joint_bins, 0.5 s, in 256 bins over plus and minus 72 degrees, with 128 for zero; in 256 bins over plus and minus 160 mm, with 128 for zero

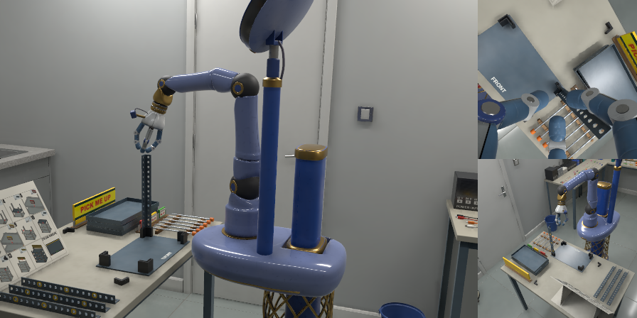R joints 38 -5 27 103 14 64 48, 475 -23 391, 33 12 -94, 44 -90 4, 22, tips 0 -19 147, 17 9 146, -17 10 147. Torso joints 590. Base. Camera -469 1615 738, 32 -93 -20, -94 -33 3

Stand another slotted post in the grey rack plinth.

119 128 133 130 128 133 106 40 128 128 128 128 128 128 128 128 128 128 128 128 128
